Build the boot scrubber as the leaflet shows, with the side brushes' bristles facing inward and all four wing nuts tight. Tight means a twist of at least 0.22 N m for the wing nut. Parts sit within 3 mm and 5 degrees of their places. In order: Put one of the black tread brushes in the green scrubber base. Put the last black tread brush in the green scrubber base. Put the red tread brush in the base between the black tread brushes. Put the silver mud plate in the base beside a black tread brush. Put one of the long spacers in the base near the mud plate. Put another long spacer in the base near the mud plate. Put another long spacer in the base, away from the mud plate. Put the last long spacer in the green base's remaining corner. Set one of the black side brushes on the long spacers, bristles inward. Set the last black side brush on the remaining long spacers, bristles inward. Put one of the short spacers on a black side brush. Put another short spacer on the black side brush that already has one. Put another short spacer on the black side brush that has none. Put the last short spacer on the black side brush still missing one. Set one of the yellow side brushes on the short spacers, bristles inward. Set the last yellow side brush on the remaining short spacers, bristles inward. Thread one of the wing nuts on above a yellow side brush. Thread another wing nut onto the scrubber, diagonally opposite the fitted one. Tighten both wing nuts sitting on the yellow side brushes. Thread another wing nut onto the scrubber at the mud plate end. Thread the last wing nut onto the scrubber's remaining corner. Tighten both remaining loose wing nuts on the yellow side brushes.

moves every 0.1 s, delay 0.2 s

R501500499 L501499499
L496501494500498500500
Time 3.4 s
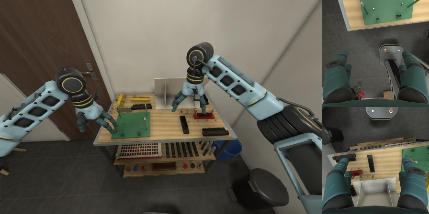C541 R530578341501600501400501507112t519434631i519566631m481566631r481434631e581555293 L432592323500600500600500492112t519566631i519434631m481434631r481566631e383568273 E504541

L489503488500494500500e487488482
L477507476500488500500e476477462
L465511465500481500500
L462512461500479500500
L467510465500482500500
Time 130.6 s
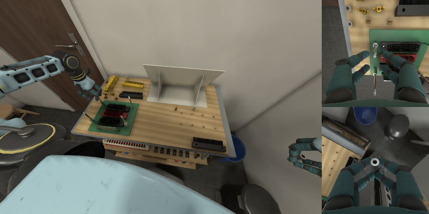C554 R608591267499600501541501409012t518485631i519513631m481506628r481493628e620547191 L403611353499600501599501487027t519522631i519479631m481479631r481521631e381543280 E523554

L558500538499554500500
L568527543499562500500e532530562
L573543545499566500500e541531563
Rt500505498 L573549545500567500500e548530560
L572549544501568500500e555529557
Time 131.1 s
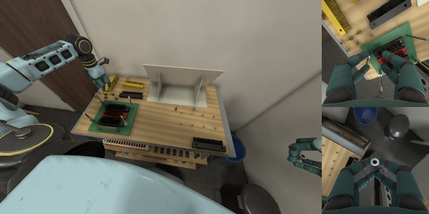C554 R608592267499600501541501409012t518485631i519513631m481506629r481492629e620547191 L421606364500600500576500435027t519522631i519479631m481479631r481521631e386549293 E523554

Ri500491497m500499500r500500499 L566548540501563500500
Ri500491496r500501499 L556544535502555500500
Rt500507498i500489496m500497499r500503499 L541538525502541500500
Rt500508498i500487495m500496498r500504499 L524530514502525500500
Rt500509497i500487494m500495497r500505498 L511521506
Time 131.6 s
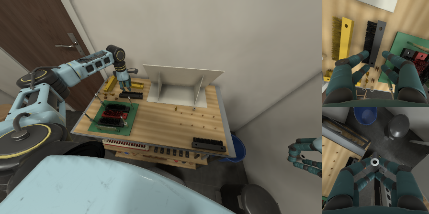C554 R608592266499600501541501409012t518485631i519513631m481506629r481492629e619547191 L445624380500600499505499400027t519522631i519479631m481479631r481521631e405560314 E523554

Rt500508497i500487495m500496498r500504498 L504512501501505500500
Rt500506498i500490496m500499499r500502499
Rt500505499i500491497m500501500r500500499
Rr500499500
Ri500492497
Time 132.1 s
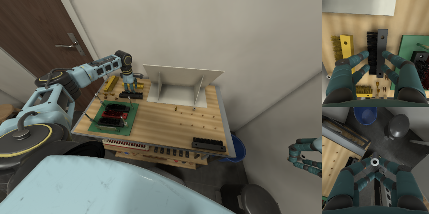C554 R608592266499600501541501409012t518485631i519513631m481506628r481493628e619547191 L449630383499600500489500401027t519522631i519479631m481479631r481521631e412564317 E523554

Rt500505498
Rt500504498i500494498m500501501r500499501 L499501499t500511500i500488500m500488500r500512500
Ri500495498m500502501r500498501 L500504498t500521500i500478500m500478500r500522500
Ri500494498m500501501r500499501 L500508497
Rt500507498i500491496m500497499r500503499 L500512496
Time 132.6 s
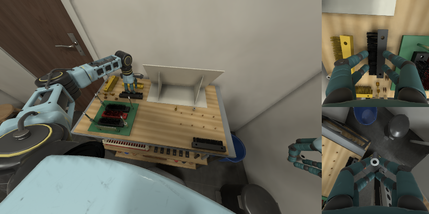C554 R608592266499600501541501409012t518485631i519514631m481507629r481491629e619547191 L449631383499600500489500401036t519527632i519474631m481474631r481526631e412564317 E523554

Rt500508497i500487495m500494497r500506497 L500515497
L500519497
Ri500488495m500497498r500504498 L499521498
Rt500507498r500502499 L499522498
Rm500497499r500503499 L499520499
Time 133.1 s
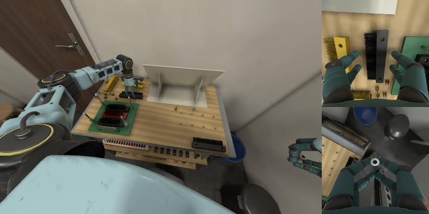C554 R608592266499600501541501409012t518486631i519514631m481506628r481493628e619547191 L450636382499600500489500401069t519543631i519457631m481457631r481543631e412565317 E523554

L500516499
L499510500
hold
Ri500489496m500498499r500502499 L499502499
Ri500490496
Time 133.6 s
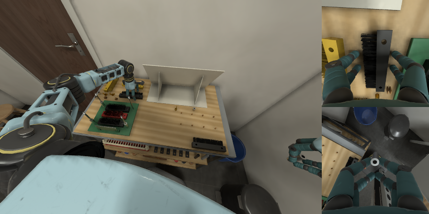C554 R608592266499600501541501409012t518485631i519513631m481506628r481493628e619547191 L449643382499600500489500401069t519543631i519457631m481457631r481543631e414568317 E523554

Rt500506498i500491497m500499500r500501500
hold
Rr500501500
Rt500505498i500492497m500500499r500500499 Lt500489500i500512500m500512500r500488500
Rm500501500r500499500
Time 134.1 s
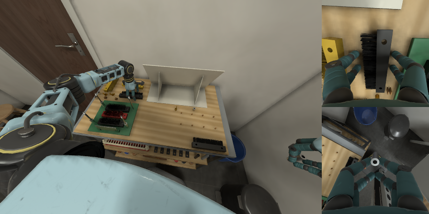C554 R608592266499600501541501409012t518485631i519514631m481506629r481492629e619547191 L449643382499600500489500401069t519543631i519457631m481457631r481543631e414568317 E523554

Rt500504498i500493497 Lt500489500i500511500m500511500r500489500
Rt500506498i500491496m500499500r500501500 Lt500498499i500504499m500504499r500496499
Rt500508497i500487495m500495498r500505498 Lt500493498i500511498m500512498r500489498
Rt500509497i500486494m500494497r500506497 Lt500487497i500521495m500521495r500480495
L500495499t500485497i500523495m500524495r500477495
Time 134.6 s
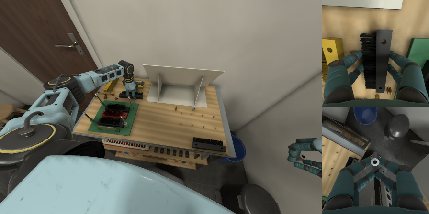C554 R608592266499600501541501409012t518485631i519514631m481507629r481491629e619547191 L449643382499600500489500401053t519534631i519465631m481465631r481534631e414568317 E523554

Rr500505498 L500487499
Rm500495498 L500471499
L499453497500501500500m500522495
L499439494500504500500e484476496
L499432487500508500500
L499430479500516500500
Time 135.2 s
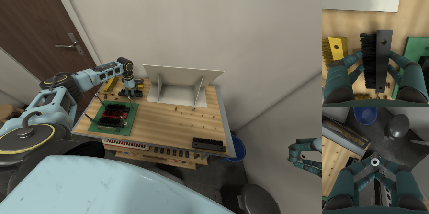C554 R608592266499600501541501409011t518486631i519513631m481505628r481493628e619547191 L449637382500600500489500401050t519533631i519467631m481467631r481533631e412566316 E523554

L499432470500525500500
L499436458499536500500
L499442446499548500500
L497451435499557501500
L496461428499565501500
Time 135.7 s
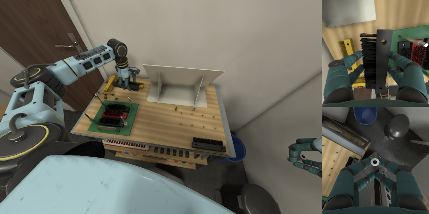C554 R608592266499600501541501409011t518486631i519513631m481505628r481493628e619547191 L449611374500600501467501406050t519533631i519467631m481467631r481533631e403557312 E523554

L495469424499568501500
L496475424498568501500
L497481432498561501500
L497486445498548501500
L497491462498533500500
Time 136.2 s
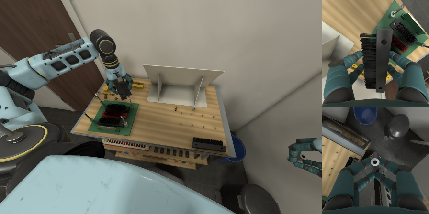C554 R608592266499600501541501409011t518486631i519513631m481505628r481493628e619547191 L448596349500600503409501459050t519533631i519467631m481467631r481533631e390550299 E523554

L498495478498519500500
hold
hold
hold
hold
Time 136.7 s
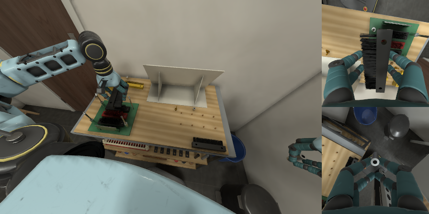C554 R608592267499600501541501409011t518486631i519513631m481505628r481493628e620547191 L447592335500600501400500503050t519533631i519467631m481467631r481533631e385547291 E523554

B500501501
B499507505
B498519513
B496533523
B493545532
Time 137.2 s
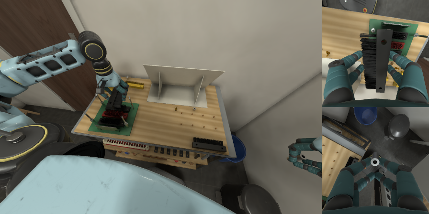C554 R608592267498600501541501409011t518486631i519513631m481505628r481493628e619547191 L447592334500600501400500504050t519533631i519467631m481467631r481533631e384547291 E523554

B492554539
B491560542
B491561543
B491558541
B492552538
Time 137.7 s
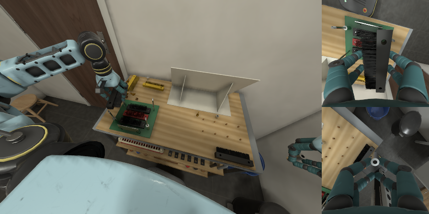C554 R608591266499600501541501409011t518486631i519513631m481505628r481493628e620547191 L447593334500600500400500504050t519533631i519467631m481467631r481533631e385547290 E523554

B493543531
B495532523
B498518512
hold
hold
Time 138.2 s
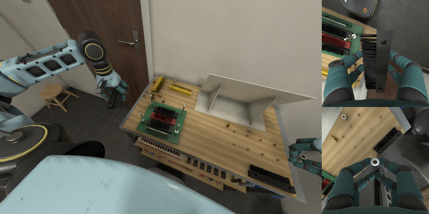C554 R609591266499600500541501409011t518486631i519513631m481505628r481493628e621547190 L448593334501600500400501504050t519533631i519467631m481467631r481533631e386547291 E523554

hold
hold
hold
hold
hold
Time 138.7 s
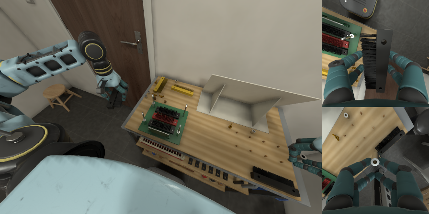C554 R608592267499600501541501409011t518486631i519513631m481505628r481493628e619547191 L447592334500600501400500504050t519533631i519467631m481467631r481533631e384547291 E523554

hold
E498500
E481500
E452500
E418500
